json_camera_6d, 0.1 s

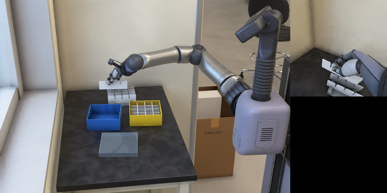R -156 -63 1801, -57 73 37, -5 -48 88, 0, tips 13 35 104, 20 44 105, 4 44 105, -8 36 47. Base. Camera 845, 0 -90 -44
{"arm": {"position": [-0.156, -0.063, 1.801], "rotation": [-0.821, -0.482, -0.307, -0.045, -0.481, 0.875], "gripper": 0.000, "thumb": [0.013, 0.035, 0.104], "index": [0.020, 0.044, 0.105], "middle": [0.004, 0.044, 0.105], "ring": [-0.008, 0.036, 0.047]}, "base": [0.000, 0.000, 0.000]}

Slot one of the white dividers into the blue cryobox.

{"arm": {"position": [-0.169, -0.030, 1.740], "rotation": [-0.824, -0.492, -0.280, 0.007, -0.504, 0.864], "gripper": 0.000, "thumb": [0.015, 0.054, 0.095], "index": [0.018, 0.034, 0.100], "middle": [0.004, 0.035, 0.099], "ring": [-0.008, 0.036, 0.047]}, "base": [0.000, 0.000, 0.000]}
